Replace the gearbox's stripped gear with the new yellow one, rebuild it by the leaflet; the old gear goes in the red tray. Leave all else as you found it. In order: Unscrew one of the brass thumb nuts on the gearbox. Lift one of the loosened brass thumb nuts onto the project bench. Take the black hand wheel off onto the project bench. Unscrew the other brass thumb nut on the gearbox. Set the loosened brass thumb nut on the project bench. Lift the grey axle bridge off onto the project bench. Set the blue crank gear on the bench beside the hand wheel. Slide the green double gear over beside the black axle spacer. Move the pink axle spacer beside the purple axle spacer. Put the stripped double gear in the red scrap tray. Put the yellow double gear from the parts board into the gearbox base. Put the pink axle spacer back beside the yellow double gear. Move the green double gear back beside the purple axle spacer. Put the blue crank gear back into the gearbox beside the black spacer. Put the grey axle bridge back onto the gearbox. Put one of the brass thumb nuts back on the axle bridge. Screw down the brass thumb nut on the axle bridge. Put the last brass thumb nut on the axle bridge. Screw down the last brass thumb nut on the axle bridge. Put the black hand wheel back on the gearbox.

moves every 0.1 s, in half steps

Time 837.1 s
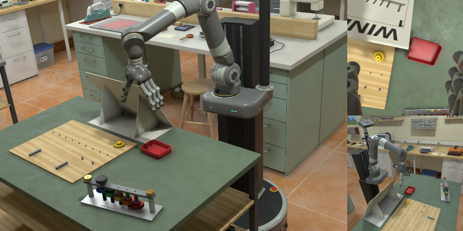C526 R448709715500600500585500447152t500408676i530590678m500590678r470590678e525621774

hold
Ri500503499r500503499
Ri500513494r500513494
Ri500520490r500520490
Ri500527483r500527483
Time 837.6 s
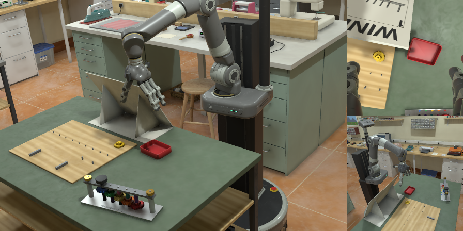C526 R448709715500600500585500447152t500408676i530606671m500590678r470606671e525621774

Ri500521485r500521485
Ri500514489r500514489
Ri500507494r500507494
hold
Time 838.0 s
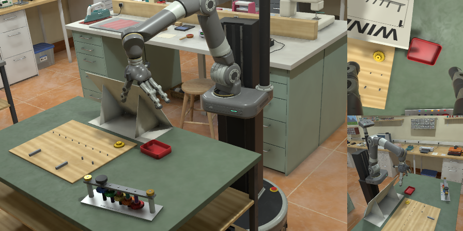C526 R448709715500600500585500447152t500407676i530624657m500590678r470624657e525621774

hold
R500496500
R500484500e500484500
R500468500e500466500
R500456500e500458500
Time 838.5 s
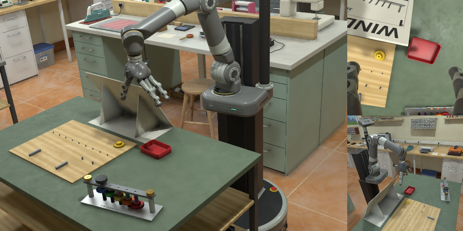C526 R448705715500600500585500447152t500407676i530625657m500590678r470625657e525618774

R500448500e502458501
R500452500e502458501
R500458500e500458500
R500460500e500458500
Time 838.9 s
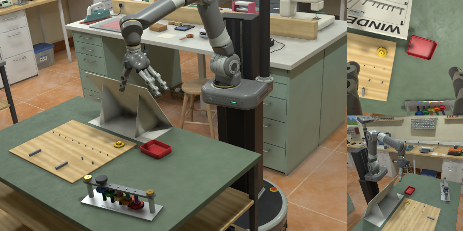C526 R448695715500600500585500447152t500407676i530625657m500590678r470625657e525608774

R500458500e500458500
R500460500e500458500
R500462500e500458500
R500470500e498460499
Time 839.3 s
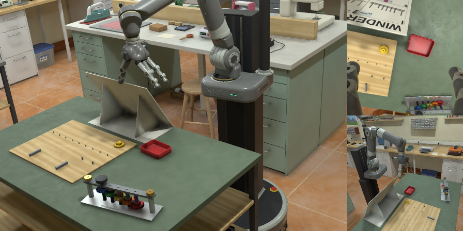C526 R448686715500600500585500447152t500407676i530625657m500590678r470625657e525599774

R500484500e498476499
hold
hold
hold
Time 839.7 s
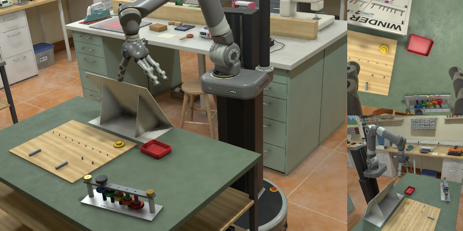C526 R448684715500600500585500447152t500407676i530625657m500590678r470625657e525596774

hold
R503488516500506500500
R508476532500514500500
R514462551500524500500
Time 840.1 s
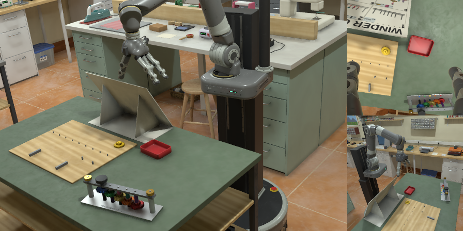C526 R449681718500600500582500443152t500407676i530625657m500590678r470625657e527595776

R515454565500530500500
R515458571500532500500
R517464572501534498500
R519474572501534498500
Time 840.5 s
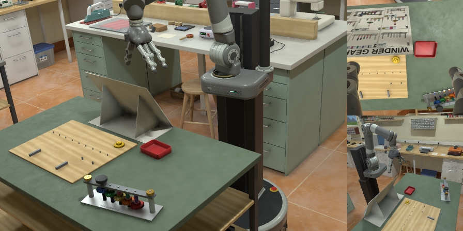C526 R452672733500600499565500424152t500407676i530625657m500590678r470625657e536592785

R516482574503534499500
R516488574503534499500
R517492572501534498500
R516494574500534500500
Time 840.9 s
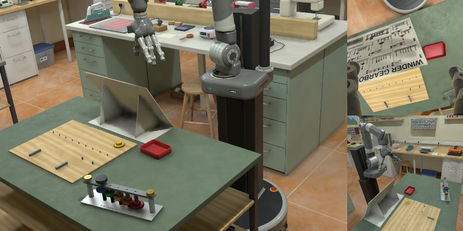C526 R456669749500600499543500410152t500407676i530625657m500590678r470625657e545591792

R516494574502532501500
R517494572503532499500
R516496567501532498500
R513498558501526498500
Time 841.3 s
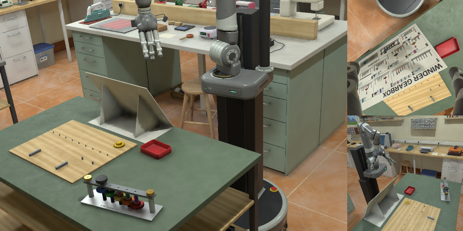C526 R460668765500600499519500402152t500407676i530625657m500590678r470625657e553591797

R511496540501518498500
R505498521503510499500
hold
hold
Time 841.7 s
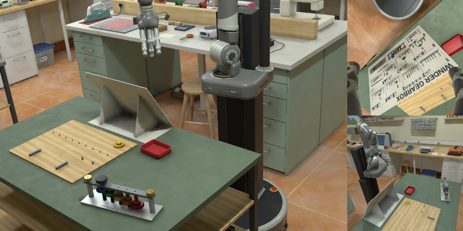C526 R461668771500600500510500401152t500407676i530625657m500590678r470625657e556592799

R499500497500500500500
hold
R500500500
B500500503
B500500508
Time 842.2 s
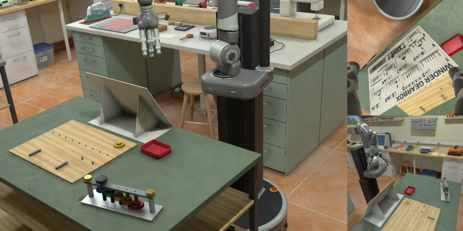C526 R461668771500600500510500401152t500407676i530625657m500590678r470625657e556592799

B499500515
B498500521
B498500526
B499500532
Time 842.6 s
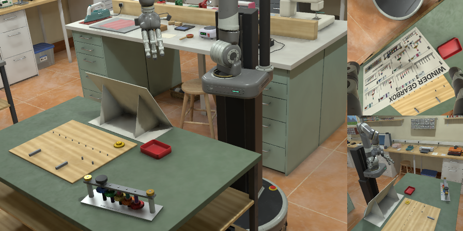C526 R464668766500600500516500401152t500407676i530625657m500590678r470625657e556592799

B498500538
R501500498 B497500543
B497500547
B497500552
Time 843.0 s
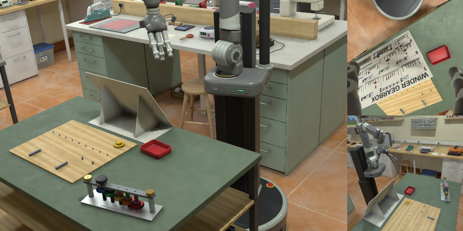C526 R470668755500600500529500404152t500407676i530625657m500590678r470625657e558592800

B497500557
B497500562
B496500565
B496500569
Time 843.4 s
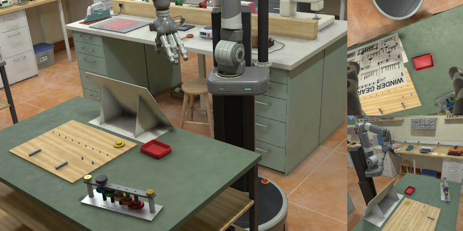C526 R482668741500600500546500411152t500407676i530625657m500590678r470625657e559592802

R500500500 B496500572
B496500575
B495500577
B495500579
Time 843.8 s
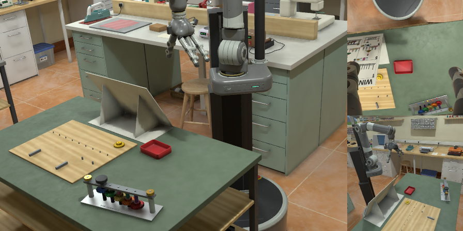C526 R500668727500600500565500424152t500407676i530625657m500590678r470625657e561592804

B495500581
B496500583
B496499584
B495499584
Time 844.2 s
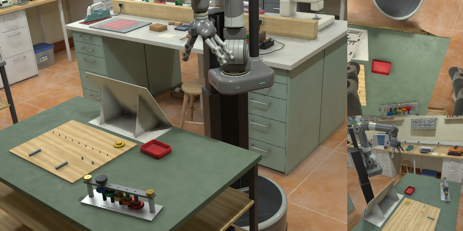C526 R522668717500600500582500443152t500407676i530625657m500590678r470625657e562592807

B495499584
B495500584
B495500583
B495500582
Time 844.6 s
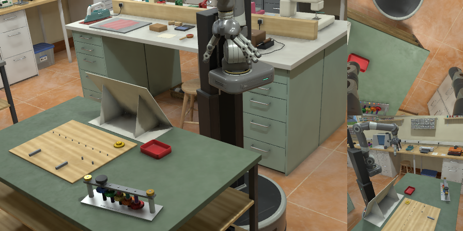C526 R547668713500600500594500466152t500407676i530625657m500590678r470625657e563592810

B495500581
B495500578
B496500576
B496500573
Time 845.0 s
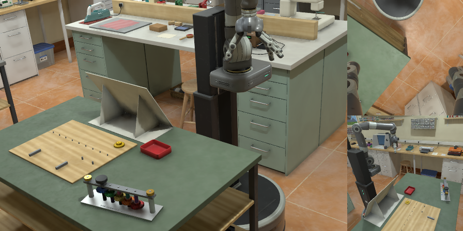C526 R570668715500600500599500490152t500407676i530625657m500590678r470625657e562592813

B496500570
B496500565
B496500562
B496500558
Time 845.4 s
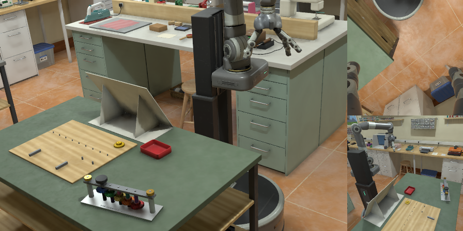C526 R589668721500600500599500510152t500407676i530625657m500590678r470625657e561592816

B497500553
B497500548
B498500543
B498500538
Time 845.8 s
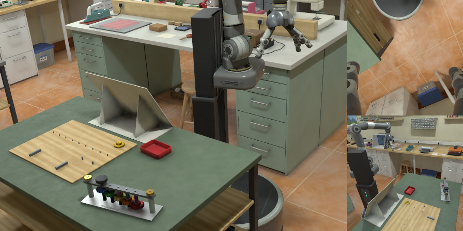C526 R602668728500600500597500525152t500407676i530625657m500590678r470625657e560592817

B498500532
B498500527
B499500521
R498500499 B499500515
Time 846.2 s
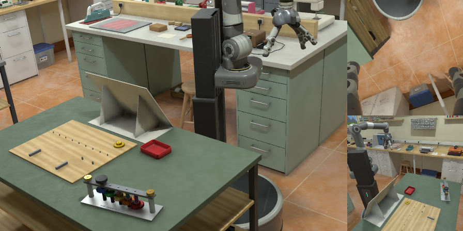C526 R609668733500600500594500534152t500407676i530625657m500590678r470625657e559592818

B499500509
hold
hold
hold
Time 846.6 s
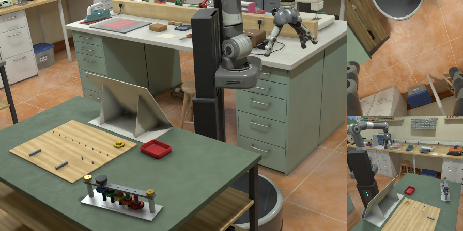C526 R610668734500600500594500535152t500407676i530625657m500590678r470625657e559592819

hold
B507500497
B518500493
B531500487
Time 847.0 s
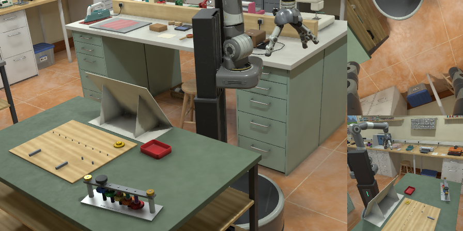C526 R612668733500600500594500534152t500407676i530625657m500590678r470625657e562592818

B542499482
B551499478
R501500498 B558499476
B561498475
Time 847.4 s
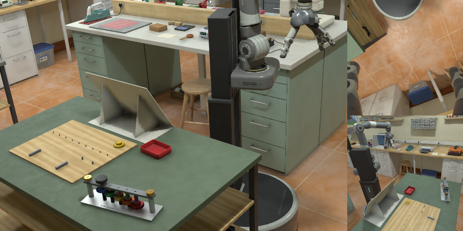C526 R627668722500600500596500529152t500407676i530625657m500590678r470625657e583592810

B562498474
B560499477
B555499480
B548499481
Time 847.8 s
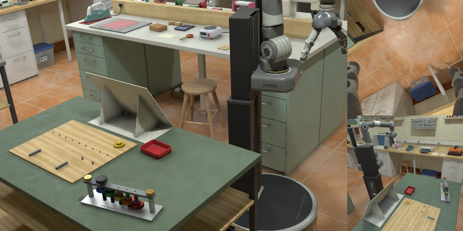C526 R645668708500600500598500521152t500407676i530625657m500590678r470625657e607592799

B538499484
B526499490
B514500496
B505500499
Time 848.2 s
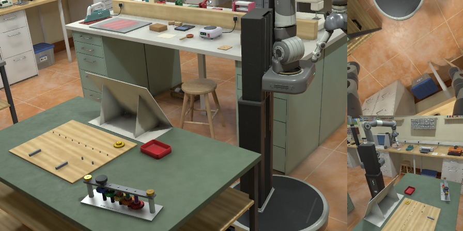C526 R653668701500600500598500518152t500407676i530625657m500590678r470625657e618592793

B504500495
B509500488
B515499481
B520499476
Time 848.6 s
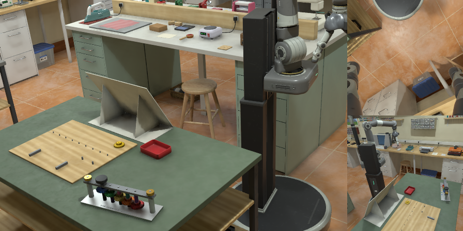C526 R653668698500600500599500515152t500407676i530625657m500590678r470625657e621592791

B525499472
B529499466
B533499460
B538498455
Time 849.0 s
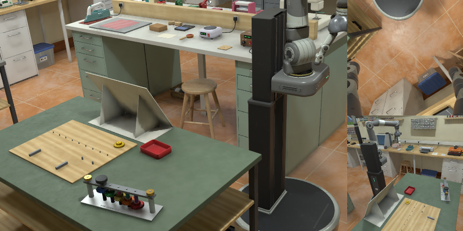C526 R654668688500600500600500504152t500407676i530625657m500590678r470625657e632592784

B542498449
B546497446
B550497441
B553497438
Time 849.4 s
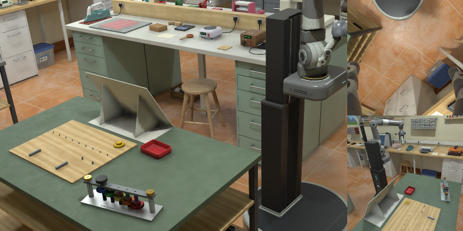C526 R652668671500600500599500487152t500407676i530625657m500590678r470625657e647592769

R499500497 B556496434
R498500499 B559496430
B561496428
B563495425
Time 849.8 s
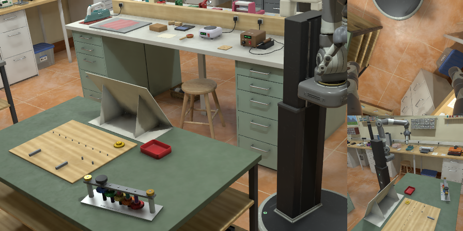C526 R646668651500600500594500466152t500407676i530625657m500590678r470625657e663592748

B566495421
B567495421
B568494419
B569494418
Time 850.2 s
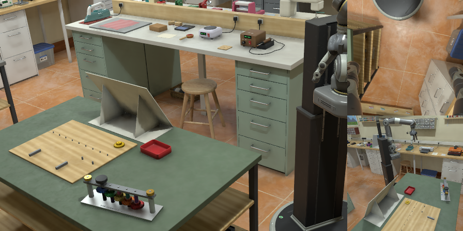C526 R634668630500600500583500444152t500407676i530625657m500590678r470625657e674592719

B569494419
B569494418
R497500501 B569494418
B569494419
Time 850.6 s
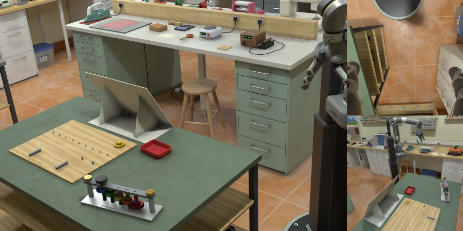C526 R616668612500600500565500424152t500407676i530625657m500590678r470625657e678592688

B568494421
B566494423
B564495425
B563495428
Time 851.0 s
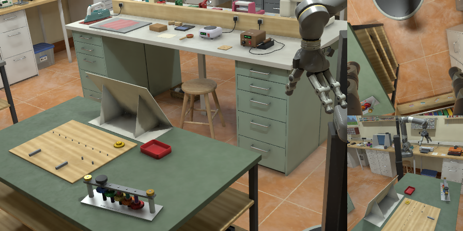C526 R595668599500600500544500410152t500407676i530625657m500590678r470625657e674592658

B561495430
B558496434
B554496438
B551496441
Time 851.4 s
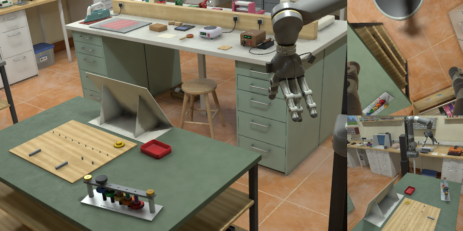C526 R575668593500600500523500403152t500407676i530625657m500590678r470625657e665592632

B548497447
R500500500 B545497453
B540498456
B536498461
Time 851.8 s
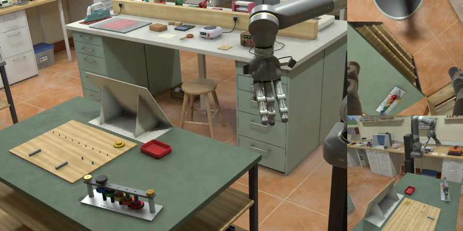C526 R558668591500600500507500400152t500407676i530625657m500590678r470625657e654592615

B532498466
R500500500 B528499472
B523499479
B518499484
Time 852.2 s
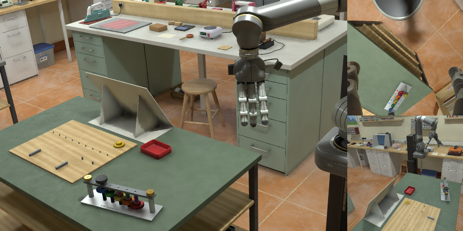C526 R548668591500600500496500400152t500407676i530625657m500590678r470625657e645592605

R502500501 B513500488
B508500493
B504500496
R502498501
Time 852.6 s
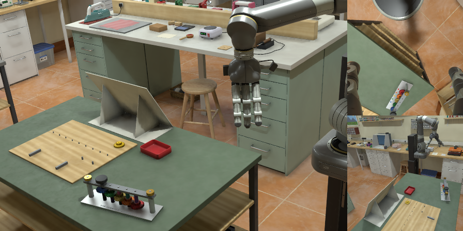C526 R545668590500600500494500400152t500407676i530625657m500590678r470625657e642592602

hold
hold
hold
hold
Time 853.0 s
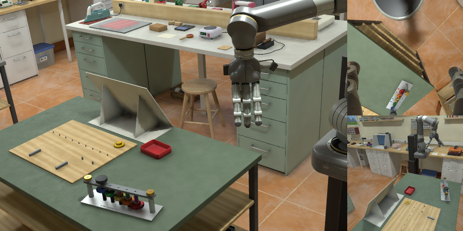C526 R545668590500600500493500400152t500407676i530625657m500590678r470625657e643592602

hold
hold
B502500500
B510500500
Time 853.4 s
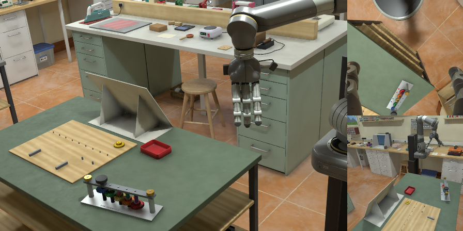C526 R545668591500600500493500400152t500407676i530625657m500590678r470625657e642592601

B523500501
B536500505
B547501507
B555501506
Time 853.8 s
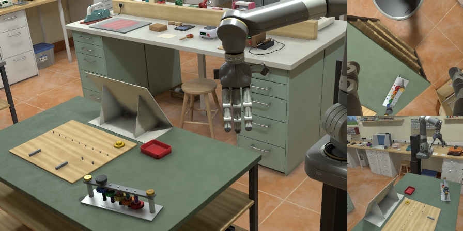C526 R535668580500600500493500400152t500407676i530625657m500590678r470625657e633592591

B559501503
B560501502
B558501502
B553501502
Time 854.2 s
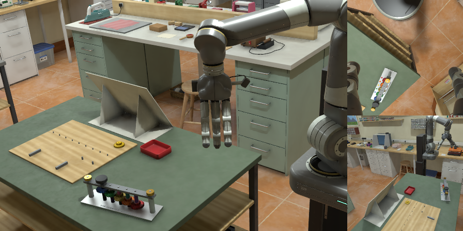C526 R517668560500600500493500400152t500407676i530625657m500590678r470625657e615592571

B544501501
B533501500
B520501499
B507501497
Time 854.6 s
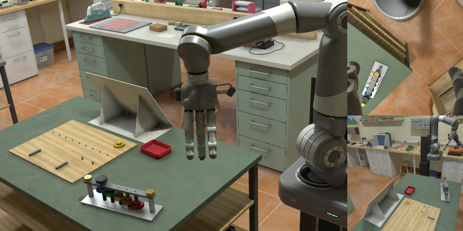C526 R507668548500600500494500400152t500407676i530625657m500590678r470625657e605592560

B501501493
B500501487
B501501481
B502501475
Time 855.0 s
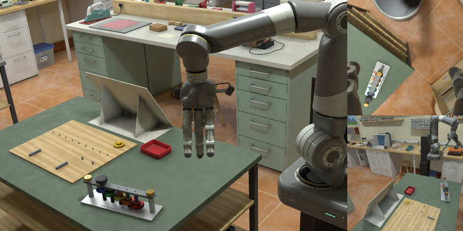C526 R506668551500600500490500400152t500407676i530625657m500590678r470625657e605592560

B503501468
B504501462
R499500502 B505501456
B505501451
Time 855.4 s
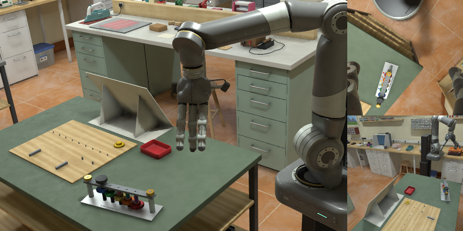C526 R504668561500600500479500402152t500407676i530625657m500590678r470625657e603592559

B505501445
B506500440
B507500436
B507500432
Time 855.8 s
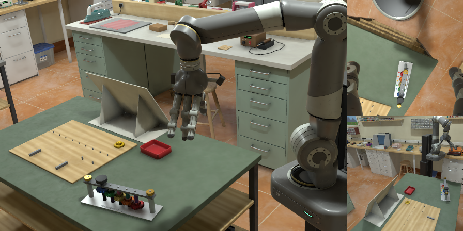C526 R503668578500600500462500407152t500407676i530625657m500590678r470625657e599592558

B507500428
B508500424
B509500421
B509500418
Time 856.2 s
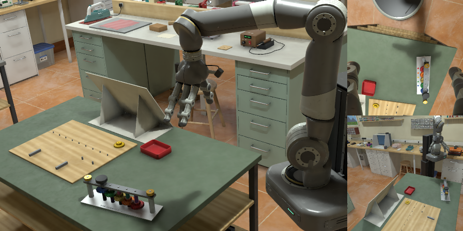C526 R506668599500600500442500418152t500407676i530625657m500590678r470625657e595592558

B509500416
R501500503 B509500415
B509500415
R500500500 B509500415
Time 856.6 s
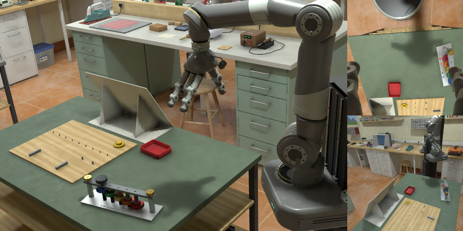C526 R515668621500600500424500435152t500407676i530625657m500590678r470625657e590592558

B509500415
B508500415
B508500417
B509500420
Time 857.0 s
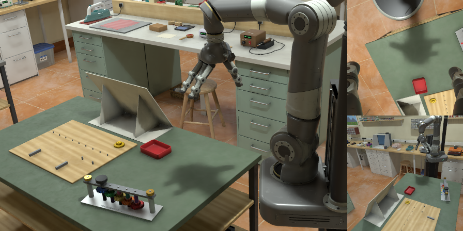C526 R529668640500600500410500457152t500407676i530625657m500590678r470625657e586592560

B509500423
B508500425
B507500429
B507500434
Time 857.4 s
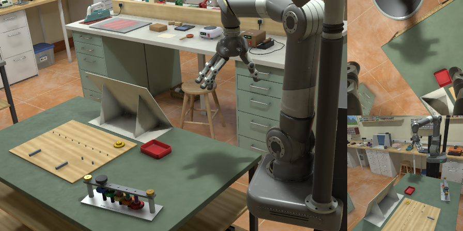C526 R545668654500600500403500478152t500407676i530625657m500590678r470625657e583592563

B507500439
R498500499 B506500444
B506500449
B505501455
